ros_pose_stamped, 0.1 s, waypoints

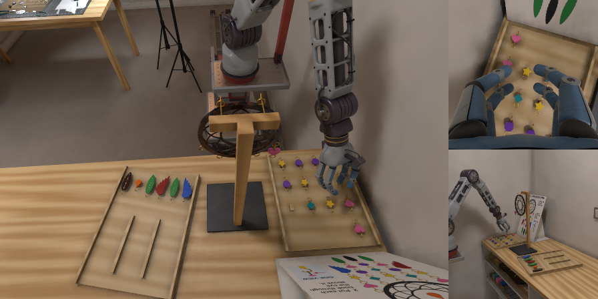R 874 245 916, 48 20 -85, 34 -94 -3, 35, tips 19 -26 147, 18 25 147, -18 26 147, -18 -26 147. Base. Camera 1146 -105 1551, -56 1 -83, 6 100 -2
pose: {position: {x: 0.8742, y: 0.2453, z: 0.9157}, orientation: {x: -0.949, y: -0.161, z: -0.264, w: 0.061}}
gripper: {position: 0.0351}
thumb: {thumb_x: 0.0186, thumb_y: -0.0259, thumb_z: 0.1465}
index: {index_x: 0.0184, index_y: 0.0253, index_z: 0.1466}
middle: {middle_x: -0.0184, middle_y: 0.0260, middle_z: 0.1468}
ring: {ring_x: -0.0184, ring_y: -0.0260, ring_z: 0.1467}
base: {forward: 0.0000, left: 0.0000, turn_left: 0.000}

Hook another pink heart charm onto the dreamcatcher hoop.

pose: {position: {x: 0.9074, y: 0.2699, z: 0.9127}, orientation: {x: -0.979, y: -0.116, z: -0.161, w: 0.047}}
gripper: {position: 0.0353}
thumb: {thumb_x: 0.0186, thumb_y: -0.0264, thumb_z: 0.1465}
index: {index_x: 0.0184, index_y: 0.0259, index_z: 0.1469}
middle: {middle_x: -0.0184, middle_y: 0.0256, middle_z: 0.1468}
ring: {ring_x: -0.0184, ring_y: -0.0261, ring_z: 0.1467}
base: {forward: 0.0005, left: 0.0000, turn_left: 0.000}
